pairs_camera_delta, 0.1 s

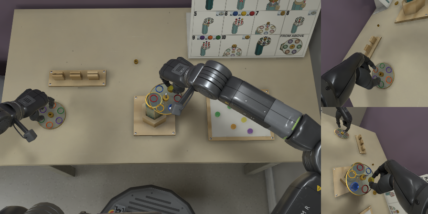R 33 -59 965, 0 31 95, -73 -65 21, 4, tips 16 33 124, 16 60 125, 7 45 63, -11 43 56, -22 42 51. L -375 15 1085, -2 30 95, -55 79 -26, 17, tips 14 -24 124, 15 -70 125, 7 -43 74, -10 -41 66, -22 -39 59. Base. Camera 1091, 1 -31 -95

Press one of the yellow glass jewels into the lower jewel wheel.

R: position x=+0 y=+2 z=+4 rotation rx=-0.1 ry=+0.1 rz=-0.1 grip=-4 thumb thumb_x=+2 thumb_y=+13 thumb_z=-4 index index_x=+1 index_y=-13 index_z=-5 middle middle_x=+0 middle_y=+0 middle_z=+0 ring ring_x=+0 ring_y=+0 ring_z=+0 little little_x=+1 little_y=-1 little_z=+1 | L: position x=+0 y=+0 z=+0 grip=-1 thumb thumb_x=+0 thumb_y=+0 thumb_z=+0 index index_x=+0 index_y=+0 index_z=+0 middle middle_x=+0 middle_y=+0 middle_z=+0 ring ring_x=+0 ring_y=+0 ring_z=+0 little little_x=+0 little_y=+0 little_z=-1 | base forward=+0 left=+0 turn_left=+0.0
